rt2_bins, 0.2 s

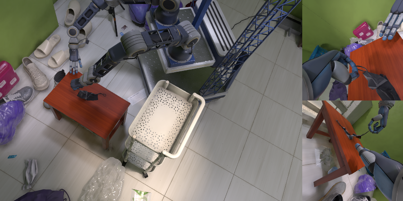R 796 -53 371, 4 17 -98, 23 96 18, 24, tips 47 87 62, 22 120 82, 4 127 89, -14 121 82. L 815 164 464, -1 0 -100, -97 24 0, 0, tips 15 -33 91, 16 -44 92, 5 -38 53, -8 -36 47. Camera 794 878 1842, -25 -35 -90, -95 28 16

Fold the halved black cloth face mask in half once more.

0 128 128 128 128 128 128 178 128 128 128 128 128 128 128 128 128 128 128 128 141 125 123 128 128 128 255 128 128 128 128 128 128 128 128 128 128 128 128
